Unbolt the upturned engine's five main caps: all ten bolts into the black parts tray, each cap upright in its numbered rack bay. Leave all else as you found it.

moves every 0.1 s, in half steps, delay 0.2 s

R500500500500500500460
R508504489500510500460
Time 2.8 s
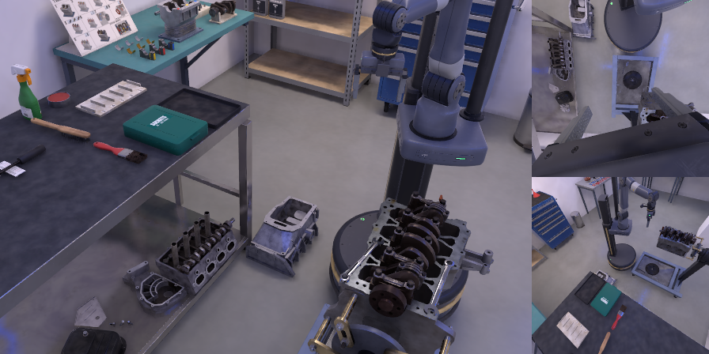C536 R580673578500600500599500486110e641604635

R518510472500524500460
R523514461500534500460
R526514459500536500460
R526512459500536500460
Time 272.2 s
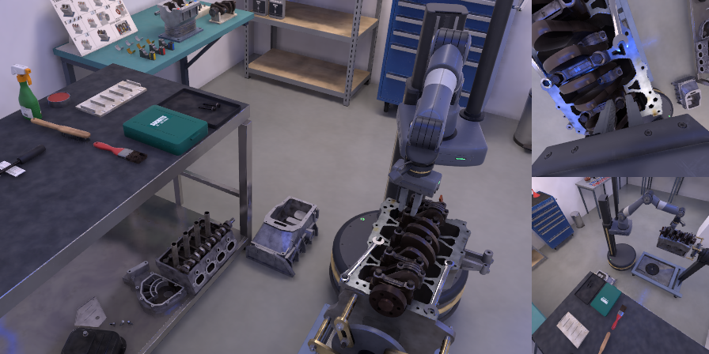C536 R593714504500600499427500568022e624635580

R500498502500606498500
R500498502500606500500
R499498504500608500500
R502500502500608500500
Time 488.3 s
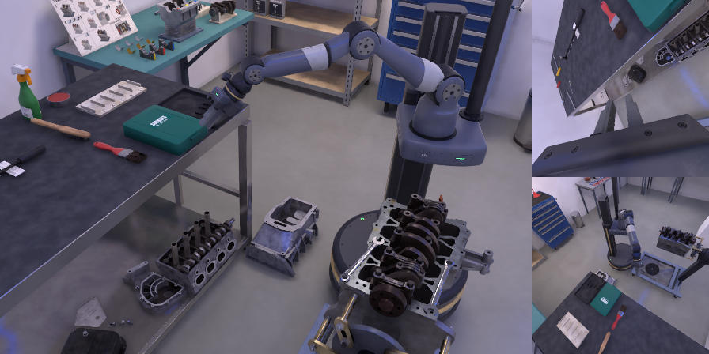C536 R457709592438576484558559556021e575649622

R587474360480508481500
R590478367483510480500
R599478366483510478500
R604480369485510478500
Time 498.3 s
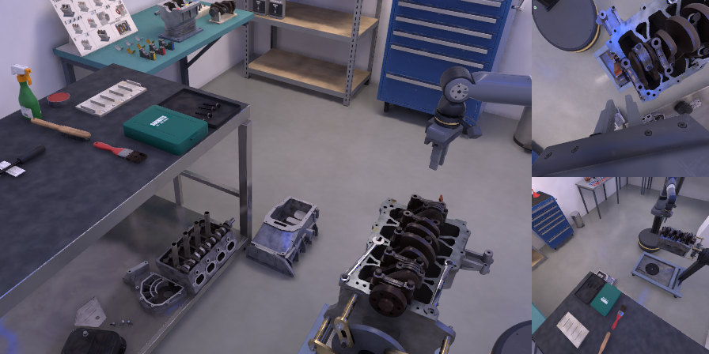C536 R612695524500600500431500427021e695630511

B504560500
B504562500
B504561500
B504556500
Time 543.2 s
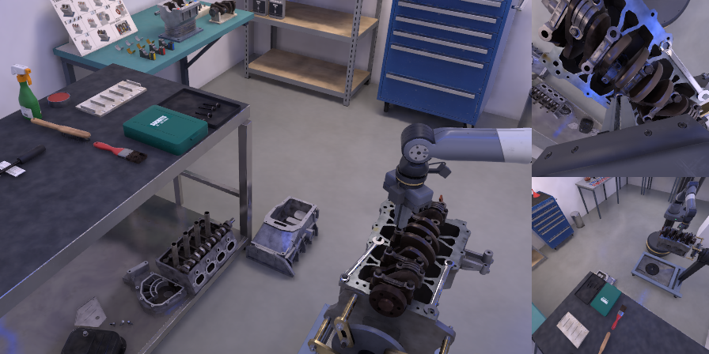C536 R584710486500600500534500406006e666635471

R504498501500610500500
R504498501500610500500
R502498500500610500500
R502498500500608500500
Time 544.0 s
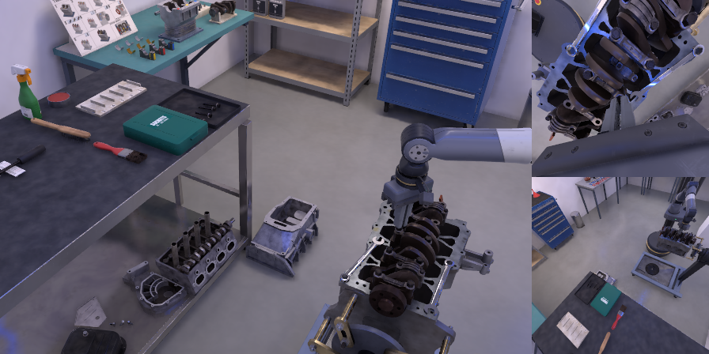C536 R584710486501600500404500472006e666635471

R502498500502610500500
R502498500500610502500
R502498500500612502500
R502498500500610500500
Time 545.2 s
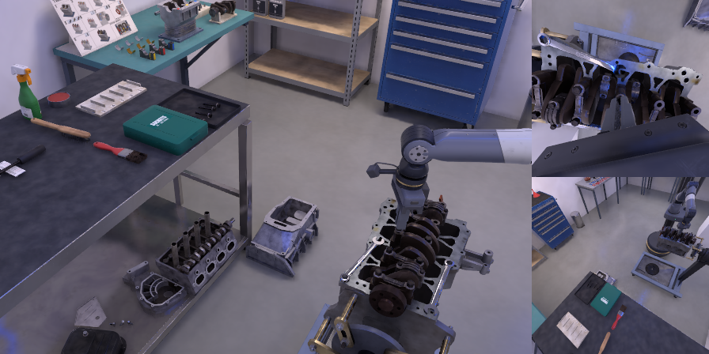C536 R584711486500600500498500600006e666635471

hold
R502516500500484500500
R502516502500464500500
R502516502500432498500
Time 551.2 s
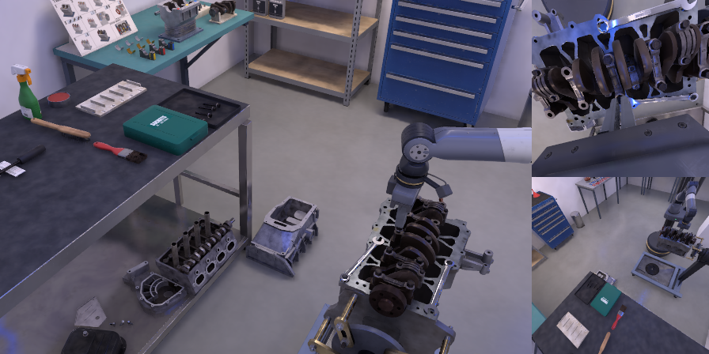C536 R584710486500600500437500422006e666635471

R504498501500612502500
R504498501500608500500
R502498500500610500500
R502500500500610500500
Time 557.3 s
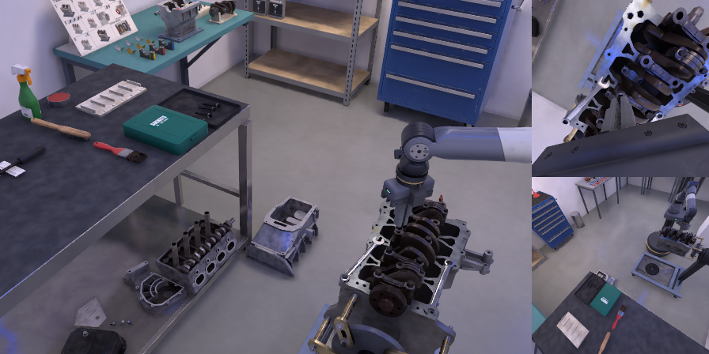C536 R584709486500600500598500521006e666635471

R502498500500610500500
R502498500500610500500
R504498501500610500500
R504498501500608500500
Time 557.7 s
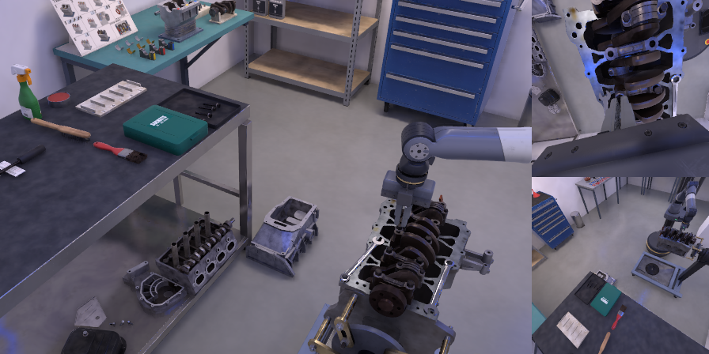C536 R584709486500600500582500442006e666635471

R504500501500610500500
R502500500500610500500
R502498500502608500500
R502498500500610500500
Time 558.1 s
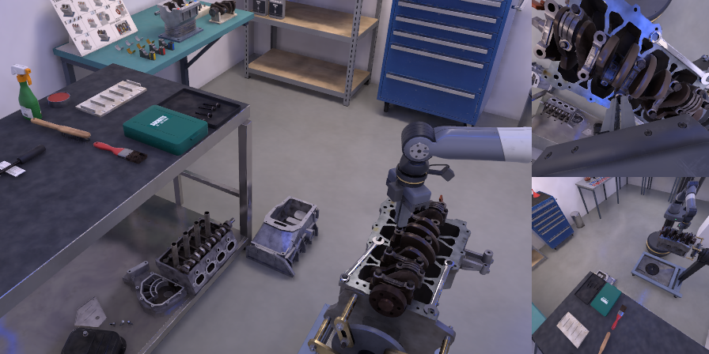C536 R584709486500600500514500401006e666635471

R504498501500612502500
R504498503500610500500
R504498501500608500500
R502500500500608500500
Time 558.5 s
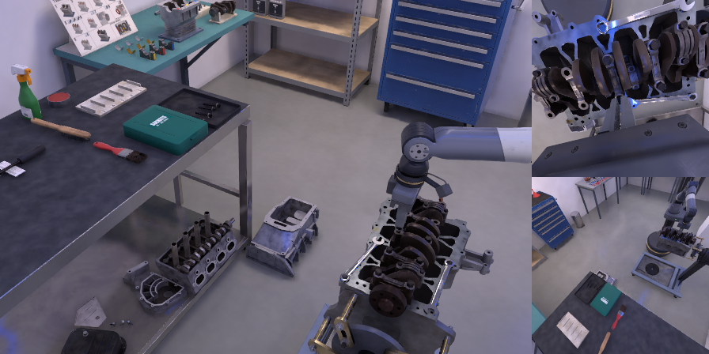C536 R584709486500600500437500423006e666635471

R502498500500610500500
R502498500500610500500
R502498500500610502500
R504498501500612502500
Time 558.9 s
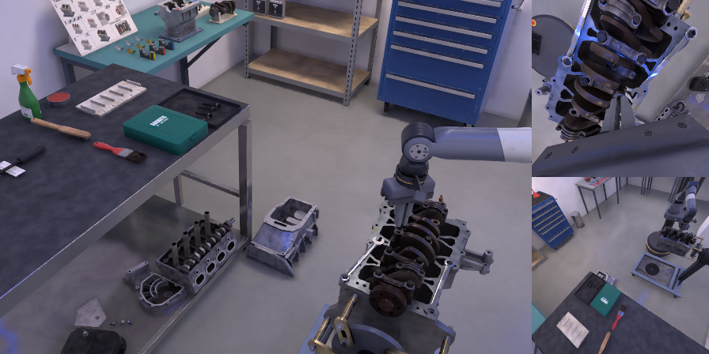C536 R584709486501600500400501492006e666635471

R504498501500610500500
R504498501500610500500
R502500500500608500500
R504498501500608500500
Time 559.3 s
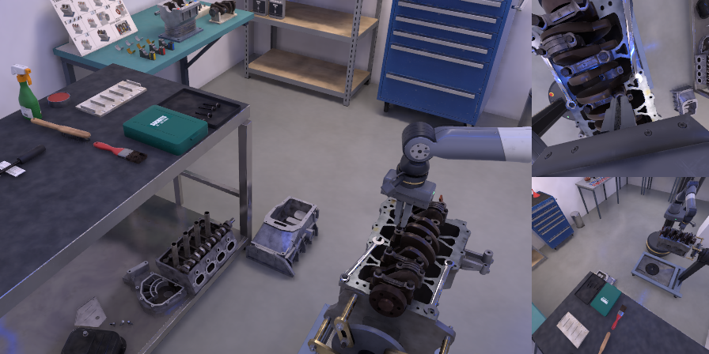C536 R584709486500600500435500576006e666635471

R504500501500602500500
R504502501500564500500
R502508500
R502512500
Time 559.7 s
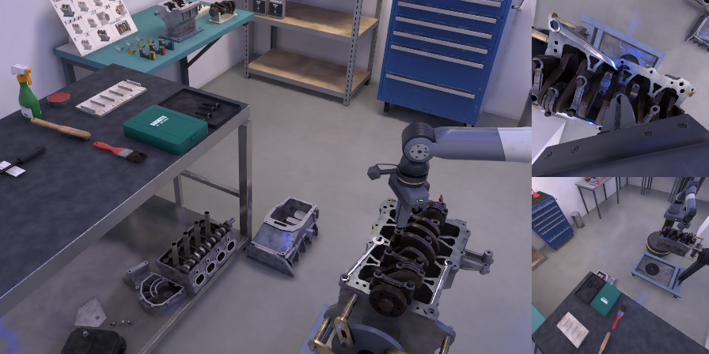C536 R584710486500600500494500600006e666635471

R504514501
R504516501
hold
hold
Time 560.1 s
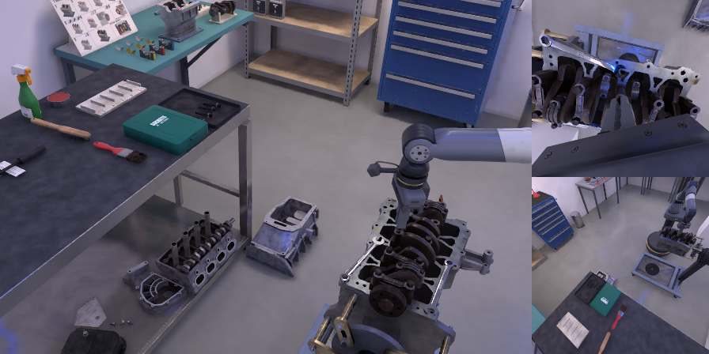C536 R584710486499600500498500600006e666635471

R504516501500484498500
R504516501500464498500
R504516501500432498500
R504516501498404498500
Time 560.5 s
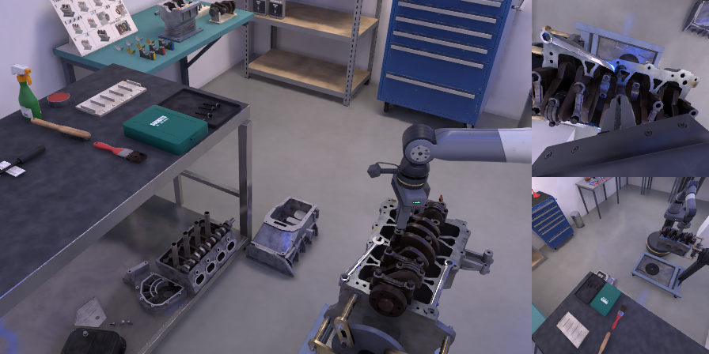C536 R584710486499600501480499598006e666635471

R502516500498390498500
R502516500500390498500
R502516500500388498500
R502516500498388498500
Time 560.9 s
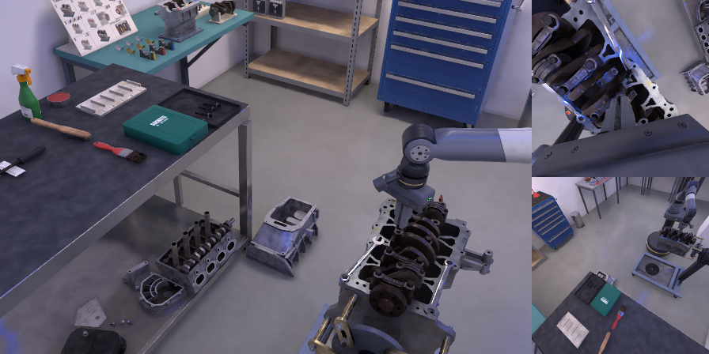C536 R584710486499600501417499555006e666635471

R502516500498388498500
R502516500500386498500
R502516498500388498500
R502516498498390498500
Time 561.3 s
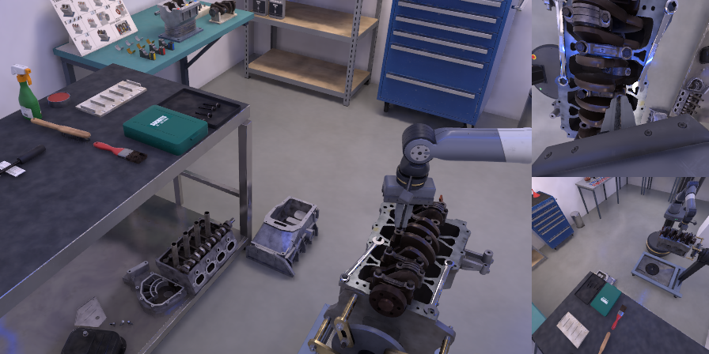C536 R584710486500600501403500476006e666635471

R502516498498388498500
R502516498500386498500
R502516498500386498500
R502516498500388498500
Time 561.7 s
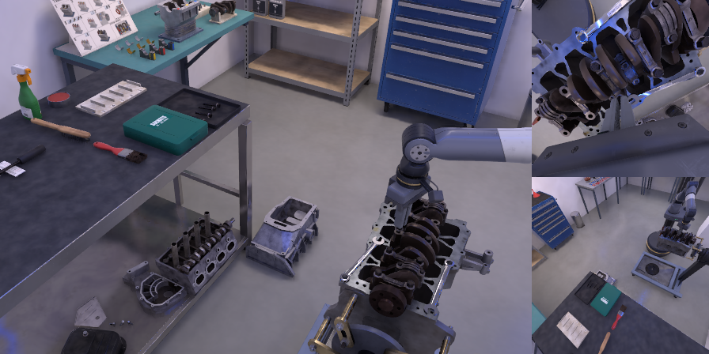C536 R584710486500600500452500412005e666635471

R504516499500390498500
R504516499500388498500
R504516499500388498500
R504516499500386498500
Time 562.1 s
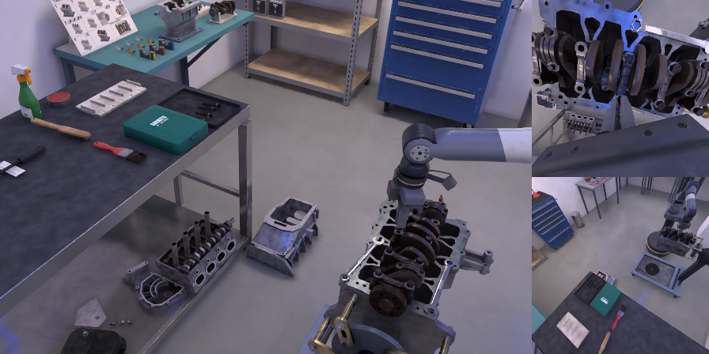C536 R584710486499600500530501405005e666635471

R504516499500386498500
R504516499500388498500
R504516499500388498500
R504516501500388498500
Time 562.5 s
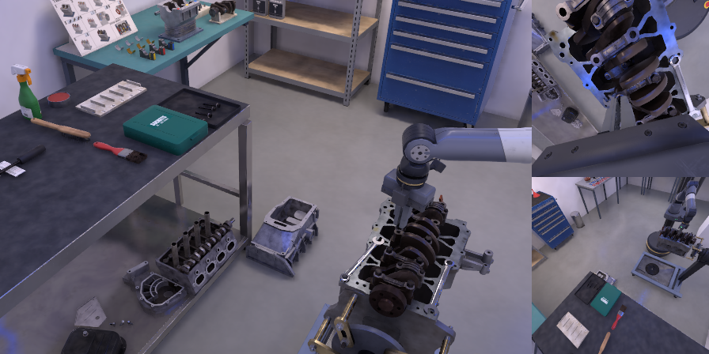C536 R584710486499600500586501448005e666635471

R504516501500386498500
R504516501500388498500
R504516501500386498500
R504516501500388498500
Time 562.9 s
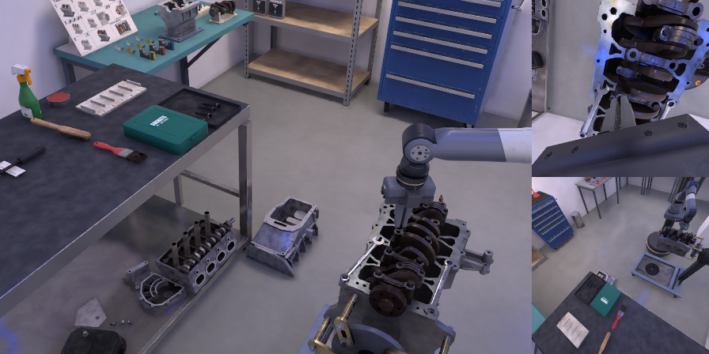C536 R584710486499600500596500528005e666635471

R502516500500388498500
R502516500500396498500
R502516500498436500500
R502516500498476500500
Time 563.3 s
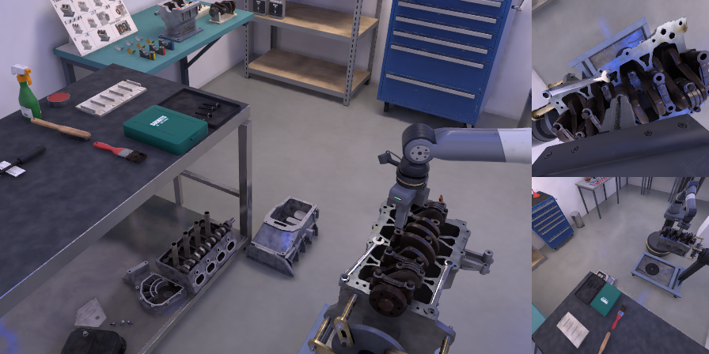C536 R584710486500600501547500588005e666635471

hold
R502516500500498498500
hold
hold
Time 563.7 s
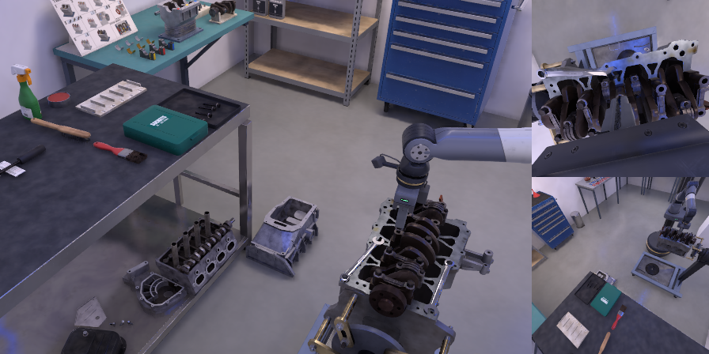C536 R584710486500600500537500593005e666635471

R502504500
R502492500500502500500
R502490500500514500500
R504492501500534500500
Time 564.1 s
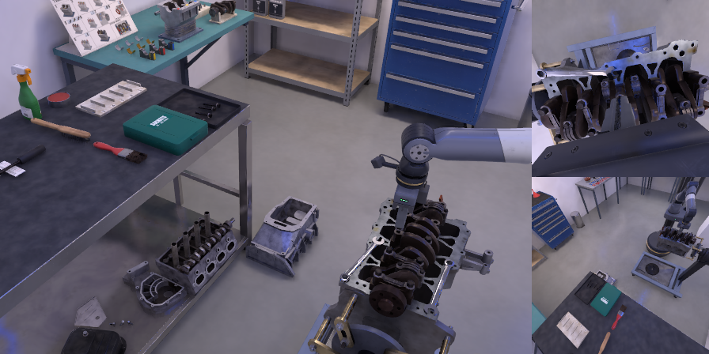C536 R584710486500600500538500592006e666635471

R504498501500566500500
R502498500500592502500
R502498500500606500500
R504498501500610500500
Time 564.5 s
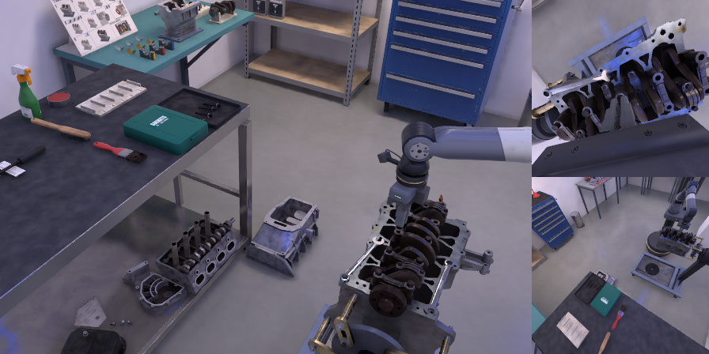C536 R584709486500600500581500559006e666635471

R504498501500612500500
R502498500500610500500
R502498500500608500500
R502498500500608500500
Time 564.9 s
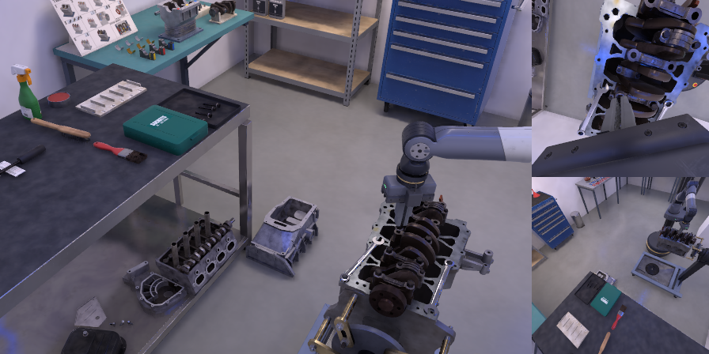C536 R584709486500600500600500490006e666635471

R504498501500608500500
R504500501500610500500
R502498500500610500500
R502498500500608500500
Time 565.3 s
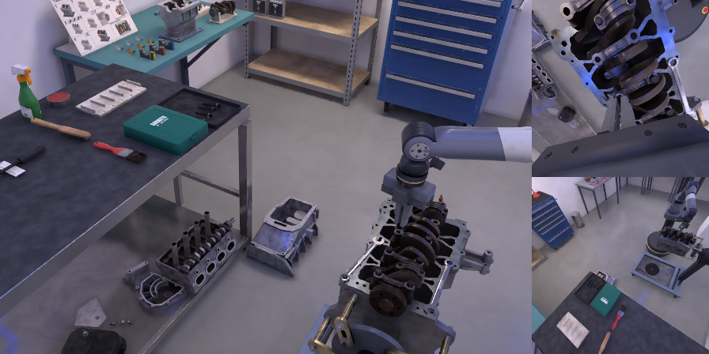C536 R584709486500600500561500420006e666635471

R502498500500610500500
R502498500500610500500
R502498502500610500500
R504498503500610500500
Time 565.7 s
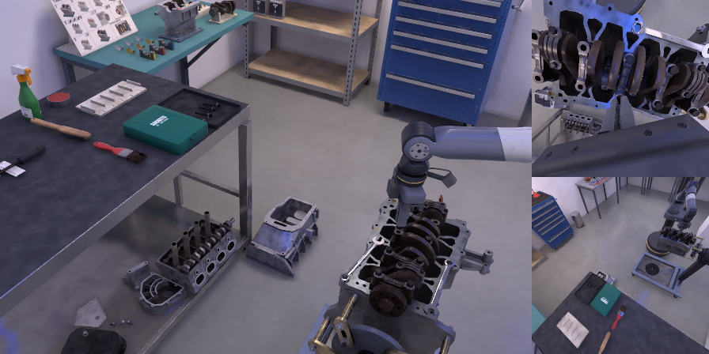C536 R584709486500600500483500401006e666635471

R504498501500608500500
R502498500500608500500
R502500500502610500500
R502500500502610500500
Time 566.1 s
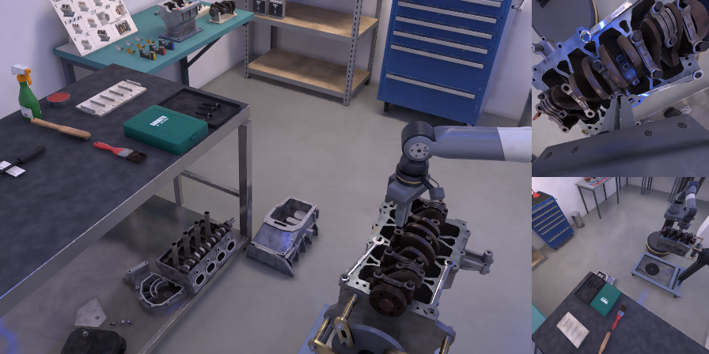C536 R584709486501600500417500445006e666635471

R502498500500610502500
R504498501500610502500
R504498501500610500500
R504498501500610500500
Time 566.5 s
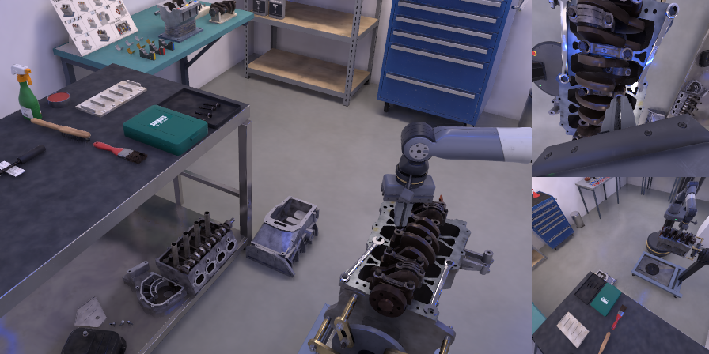C536 R584709486500600500403500523006e666635471

R502498500500608500500
R502498500500610500500
R502498500500608500500
R504498501500602502500
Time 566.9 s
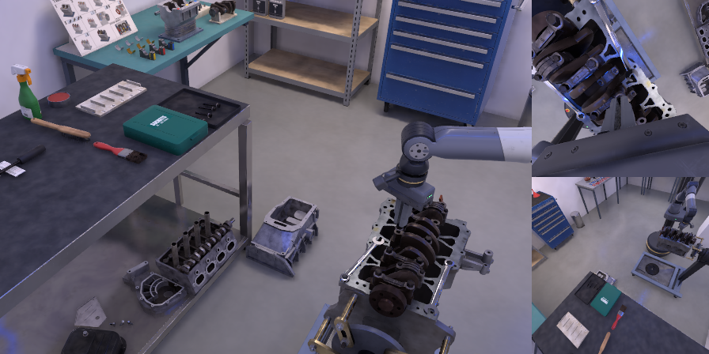C536 R584709486501600500451500587006e666635471

R504502501502564502500
R504508501500524500500
R502514500
R502514502500500500500
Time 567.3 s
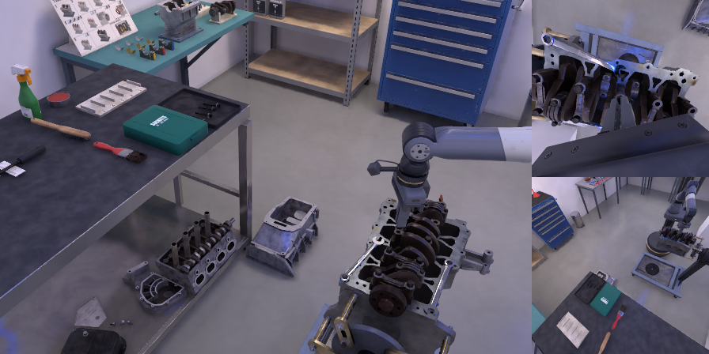C536 R584710486500600500498500600006e666635471

R502516502
hold
hold
R502516500500484498500
R502516500500464498500
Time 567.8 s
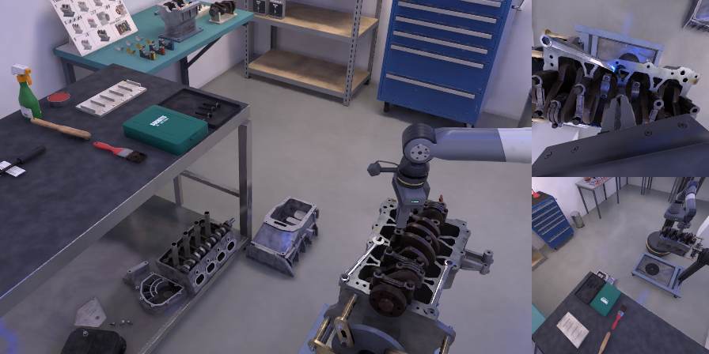C536 R584710486499600500498500600006e666635471

R502516500500432500500
R502516502500404500500
R502516502500390498500
R502516502500388498500
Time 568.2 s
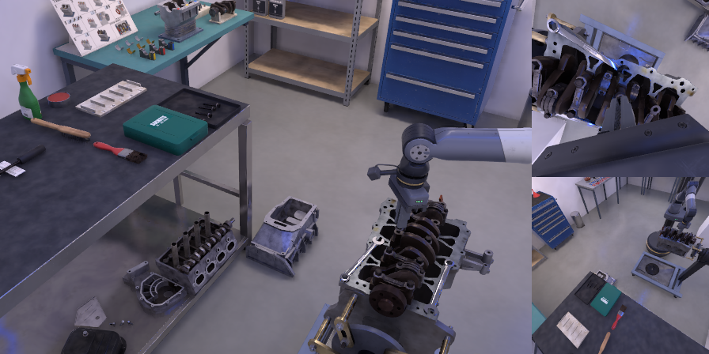C536 R584710486499600500463500593006e666635471

R502516502500388500500
R502516500500388500500
R502516500500388498500
R502516500500388498500
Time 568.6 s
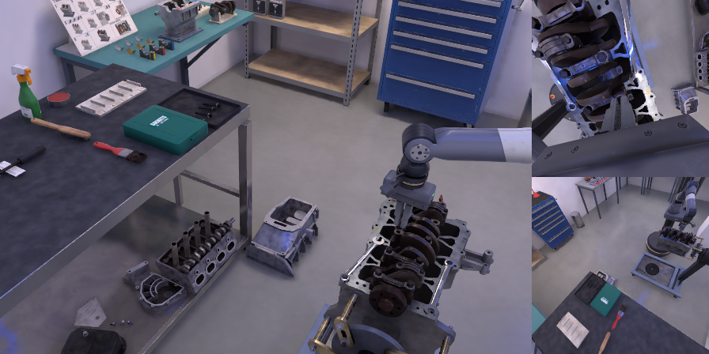C536 R584710486499600500407499537006e666635471

R502516500500388500500
R502516500500386500500
R502516500500386498500
R502516500500388498500
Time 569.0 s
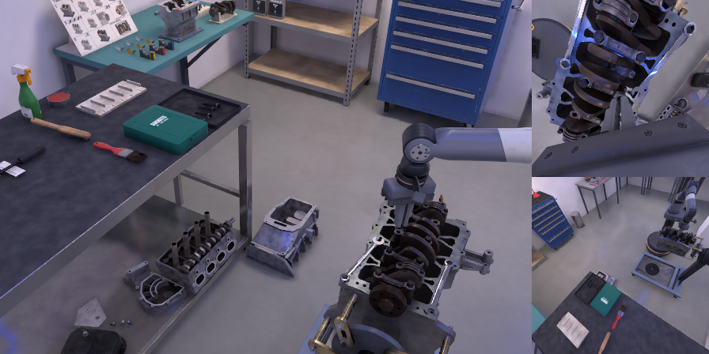C536 R584710486499600500415499448006e666635471

R502516500498388498500
R502516500498390498500
R502516498500386498500
R502516498500386500500
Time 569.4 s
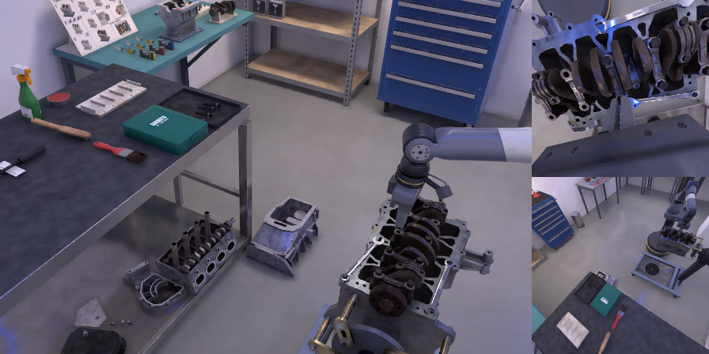C536 R584710486500600500469500405006e666635472

R502516498500388500500
R504516499500388498500
R504516499500388498500
R504516499500390498500
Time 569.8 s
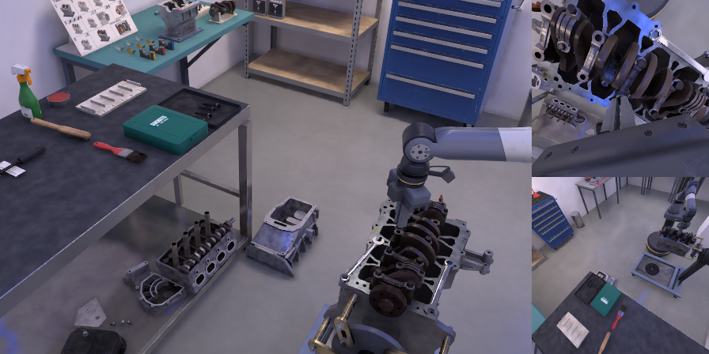C536 R584710486499600500550501413006e666635471

R504516499500386498500
R504516499500386498500
R504516499500388498500
R504516499500388498500
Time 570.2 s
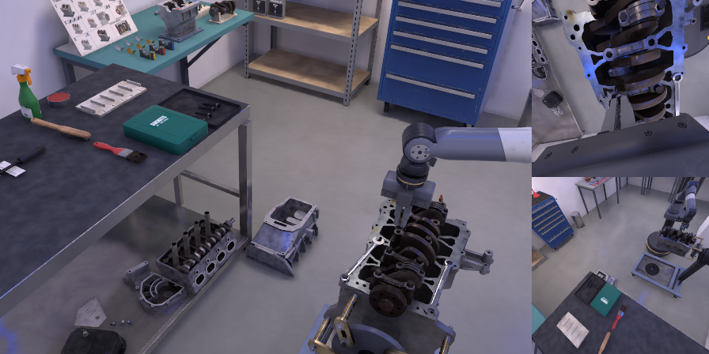C536 R584710486499600500597501477005e666635471

R504516499500388498500
R504516501498388498500
R504516501498388498500
R504516501500396498500
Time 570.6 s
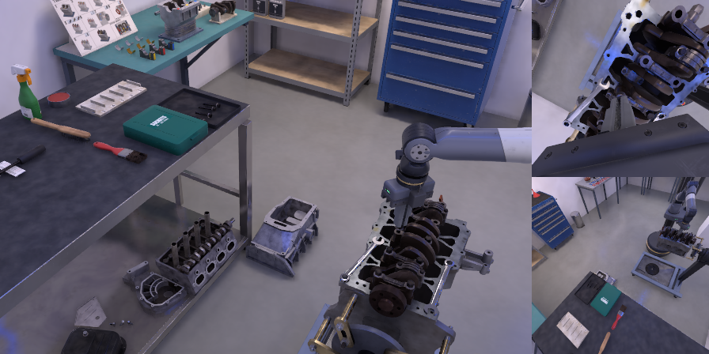C536 R584710486499600501583500556005e666635471

R504516501500434500500
hold
hold
hold
